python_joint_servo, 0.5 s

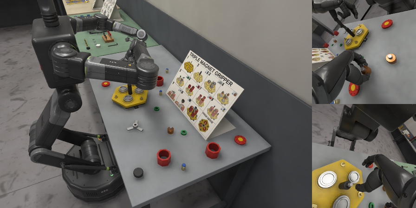R joints 82 31 -90 111 116 -76 -74, 279 -35 940, 0 0 -100, -86 51 0, 67, tips 15 5 125, 24 87 126, 7 88 125, -10 41 64, -21 39 58. L joints 77 39 -91 79 119 -75 -89, 446 155 867, 0 0 -100, 52 86 0, 24, tips 15 -27 124, 24 -65 126, 5 -66 125, -10 -41 61, -21 -40 55. Torso joints 316. Base. Camera 59 -1040 1597, 30 70 -65, 92 -40 0
right.servo_j([1.425, 0.532, -1.567, 1.937, 2.018, -1.328, -1.288])
right.gripper.move(0.067)
right.move_thumb(0.015, 0.005, 0.125)
right.move_index(0.024, 0.087, 0.126)
right.move_middle(0.007, 0.088, 0.125)
right.move_ring(-0.010, 0.041, 0.064)
right.move_little(-0.021, 0.039, 0.058)
left.servo_j([1.344, 0.682, -1.589, 1.378, 2.071, -1.304, -1.560])
left.gripper.move(0.024)
left.move_thumb(0.015, -0.027, 0.124)
left.move_index(0.024, -0.065, 0.126)
left.move_middle(0.005, -0.066, 0.125)
left.move_ring(-0.010, -0.041, 0.061)
left.move_little(-0.021, -0.040, 0.055)
torso.move(0.316)
base.move(0.000, 0.000, 0.000)

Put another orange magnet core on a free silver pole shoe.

right.servo_j([1.499, 0.855, -1.486, 1.999, 2.128, -1.396, -1.272])
right.gripper.move(0.066)
right.move_thumb(0.015, 0.006, 0.125)
right.move_index(0.024, 0.088, 0.126)
right.move_ring(-0.010, 0.041, 0.065)
right.move_little(-0.021, 0.039, 0.060)
left.servo_j([1.442, 0.599, -1.569, 1.581, 2.074, -1.319, -1.367])
left.gripper.move(0.009)
left.move_thumb(0.016, -0.048, 0.118)
left.move_index(0.022, -0.054, 0.122)
left.move_middle(0.005, -0.056, 0.121)
left.move_ring(-0.010, -0.041, 0.058)
left.move_little(-0.021, -0.041, 0.051)
